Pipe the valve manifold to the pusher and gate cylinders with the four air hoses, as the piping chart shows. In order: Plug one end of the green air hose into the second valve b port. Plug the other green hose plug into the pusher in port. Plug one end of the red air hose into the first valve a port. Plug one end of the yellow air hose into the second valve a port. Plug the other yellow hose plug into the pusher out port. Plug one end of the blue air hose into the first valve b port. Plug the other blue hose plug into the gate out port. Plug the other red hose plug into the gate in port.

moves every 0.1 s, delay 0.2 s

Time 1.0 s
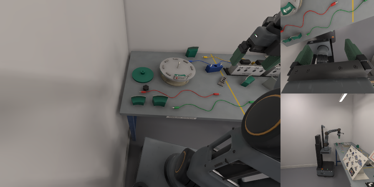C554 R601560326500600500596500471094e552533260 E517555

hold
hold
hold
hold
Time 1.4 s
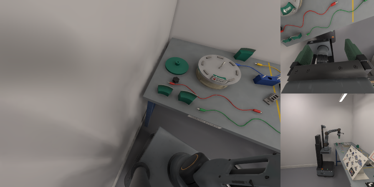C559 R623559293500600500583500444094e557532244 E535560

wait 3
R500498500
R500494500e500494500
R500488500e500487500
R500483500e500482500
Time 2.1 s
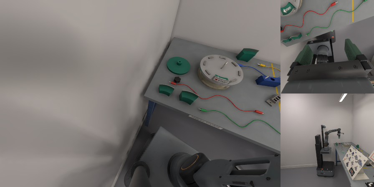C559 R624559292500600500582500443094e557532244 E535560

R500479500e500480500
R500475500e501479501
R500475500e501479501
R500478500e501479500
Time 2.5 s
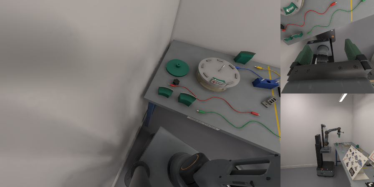C559 R624558292500600500582500443094e558532244 E535560

R500478500e501479500
R500479500e500479500
R500480500e500479500
R500479500e500479500
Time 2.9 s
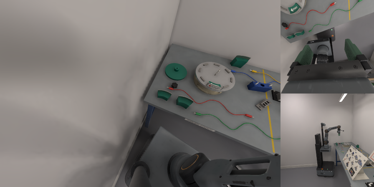C559 R624557292500600500582500443094e558532244 E535560

R500480500e500479500
R500480500e500479500
R500479500e500479500
R500478500e500479500
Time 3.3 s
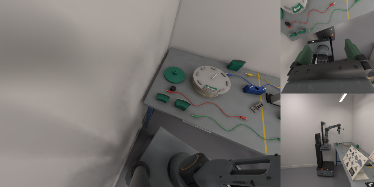C559 R624557292500600500582500443094e558532244 E535560

R500479500e500479500
R500480500e500479500
R500479500e500479500
R500479500e500479500
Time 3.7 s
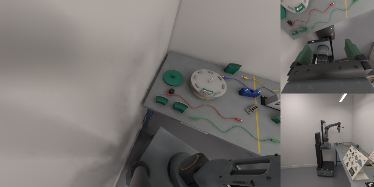C559 R624557292500600500582500443094e558532244 E535560

R500480500e500479500
R500480500e500479500
R500481500e500479500
R500485500e499479499
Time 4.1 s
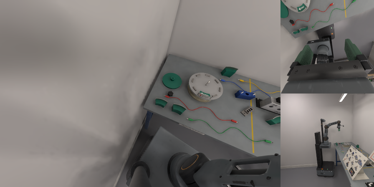C559 R624557292500600500582500443094e558532244 E535560

R500491500e499485499
hold
hold
hold
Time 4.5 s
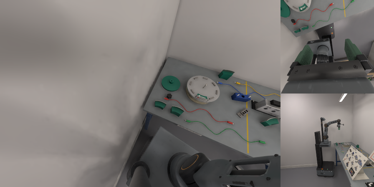C559 R624559292500600500582500443094e557532244 E535560

hold
hold
B501500495
B504500484
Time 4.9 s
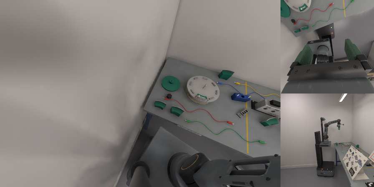C559 R624559292500600500582500443094e557532244 E535560

B508500467
R502500500 B512499451
B515499439
B517499433
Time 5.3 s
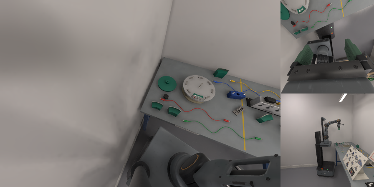C559 R624559292501600500582500443094e557532244 E535560

B518499430
R500500499 B518499429
R501500499 B516499433
B514499441
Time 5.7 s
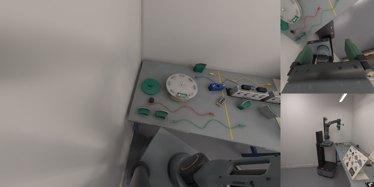C559 R624559292500600500582500443094e556532243 E535560

R499499500 B512499453
B509500468
B504500485
R499500500 B501500494
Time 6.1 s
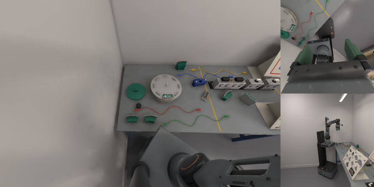C559 R624559292500600500582500443094e557532244 E535560

B501500491
R500500501 B502500480
R501500500 B502500468
B503500459
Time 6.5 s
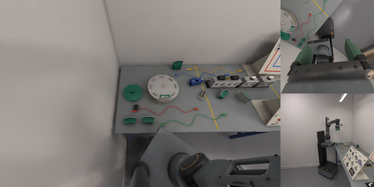C559 R624559292501600500582500443094e557532244 E535560

B504500451
B505500443
R501500500 B505499436
B505499430
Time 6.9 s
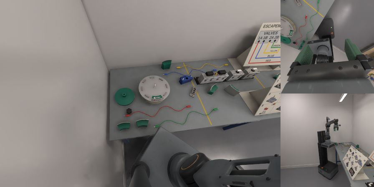C559 R624559292501600500582500443094e557532244 E535560

B506499426
B507499422
B507499420
B506499418
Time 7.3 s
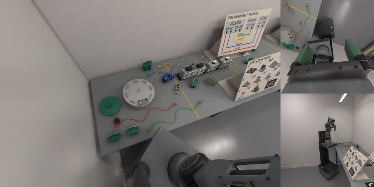C559 R624559291500600500582500443094e557532244 E535560

B506499418
B507499419
R501500500 B507499421
B506499425
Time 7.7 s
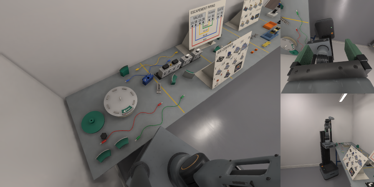C559 R624559291500600500582500443094e557532244 E535560

B505499430
B505499436
B505499442
B504499450
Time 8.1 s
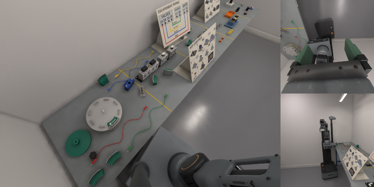C559 R624559291500600500582500443094e557532244 E535560

R499500500 B503499459
B502499468
R499500501 B502499476
B501499486
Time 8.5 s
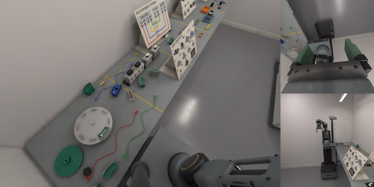C559 R624559291500600500582500443094e557532244 E535560

R500500501 B502499495
B508499501
B520499502
B532500504
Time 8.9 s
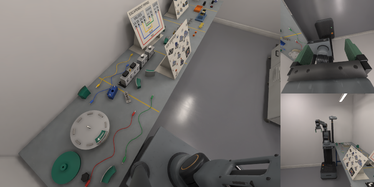C559 R624559292501600500582500443094e558532244 E535560

B543500508
B551500508
B558501507
B563501508
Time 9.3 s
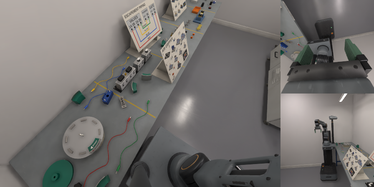C559 R624559292501600500582500443094e556532242 E535560

B567501506
B567501505
B565501505
B560501504
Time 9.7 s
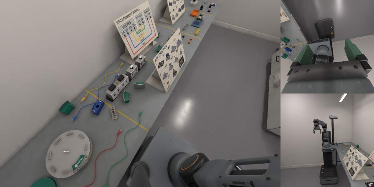C559 R624559292501600500582500443094e555532241 E535560

B554501503
B545501502
B535501501
B524501500
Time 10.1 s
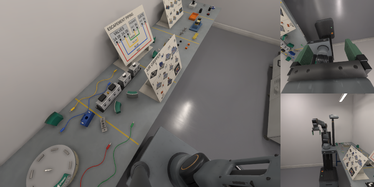C559 R624559292500600500582500443094e556532242 E535560

B512501499
B503501501
B500501509
B500501520
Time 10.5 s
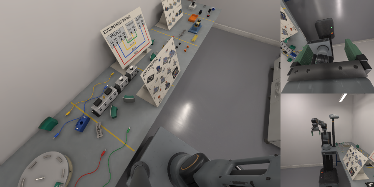C559 R624559292500600500582500443094e557532243 E535560

B500501531
R499500501 B499501541
B499501550
B500501558
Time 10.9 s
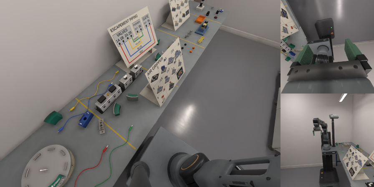C559 R624559292500600500582500443094e558532244 E535560

B500501564
B500501570
B500501575
B500501579
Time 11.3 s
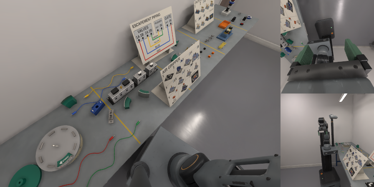C559 R624559292500600500582500443094e558532243 E535560

R500500501 B500501581
B500501582
B500501582
B499501581
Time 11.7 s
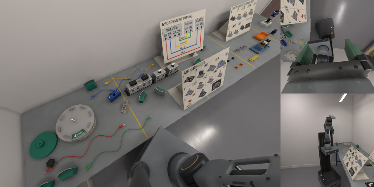C559 R623559292500600500582500443094e558532243 E535560

B499501579
B499501575
B500501569
B500501562
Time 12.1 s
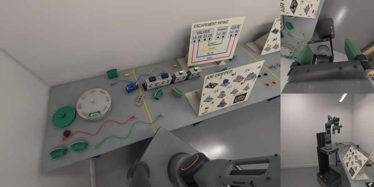C559 R623559292500600500582500443094e558532244 E535560

B500501555
R500500499 B499501547
B499501538
B499501529
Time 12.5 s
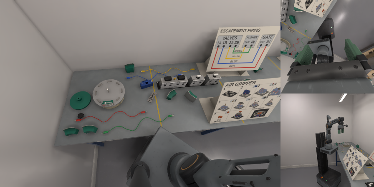C559 R623559292500600500582500443094e558532244 E535560

R501500500 B500501519
B500501508
R501500499
hold
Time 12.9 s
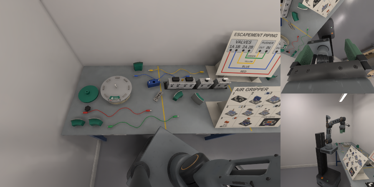C559 R624559292501600500582500443094e558532244 E535560

hold
hold
R496507505 B500500500
R490516510500500500496
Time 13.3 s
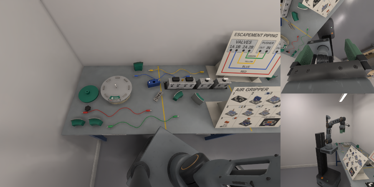C559 R624559292500600500582500443094e557532244 E535560

R484527516500502500500
R479535521500503500493
R476541525500504500500
R474544527500504500497
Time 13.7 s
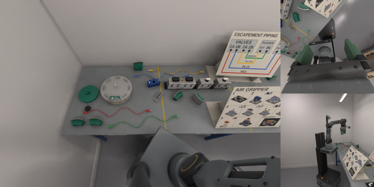C559 R619568297501600500581500442088e555531243 E535560

R474545527500504500500
R474545527500504500497
R474546526501505501500
R474546526501505501496
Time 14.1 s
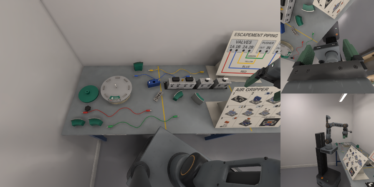C559 R608586308501600500578499437081e553531243 E535560

R475546527500504500500
R475546527500504500500
R475547526501504500500
R475547526501504500494
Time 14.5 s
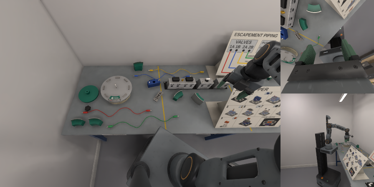C559 R597606320501600499573499432077e555532249 E535560

R475547526500505500500
R476547526500505501497
R476547526501504501500
R476547526501504500497
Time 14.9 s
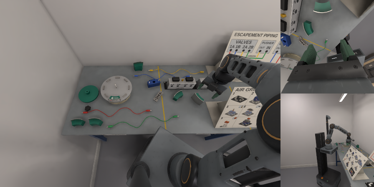C559 R586626331501600499568499427068e558535260 E535560

R476548526500505500500
R477548526501505500497
R479545524501504500500
R481539521501503500500
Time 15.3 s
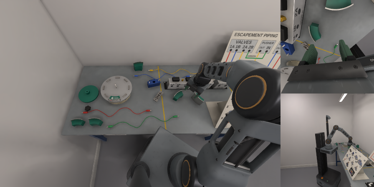C559 R575647341500600499563499423062e559542276 E535560

R486528515
R491518510
R496509506
R498505503
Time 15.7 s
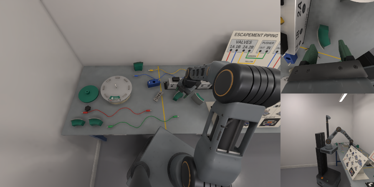C559 R568662349500600500561500420062e557551289 E535560

hold
hold
hold
hold
hold
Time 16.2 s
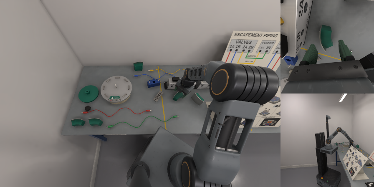C559 R567664350500600500561500421062e557553291 E535560

R499506502500502500500
R498513503499504500500
R498520502
R500523500
R500522499
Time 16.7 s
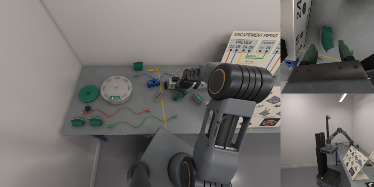C559 R566667351500600499558499418062e557555293 E535560

R500518500
R500510500
R500504500
hold
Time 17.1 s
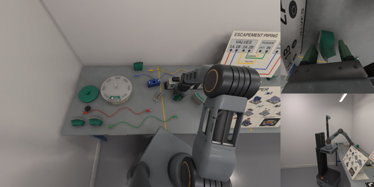C559 R566676351500600499558499418062e558560298 E535560

R500500500500500500460
R500499500500500500460
R500499500500500500460
hold
R500500500500500500460
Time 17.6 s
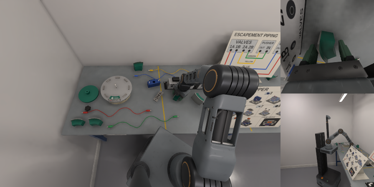C559 R566676351500600499558499418058e558561298 E535560

R501500500500500500460
R501500500500500500464
hold
R500500500
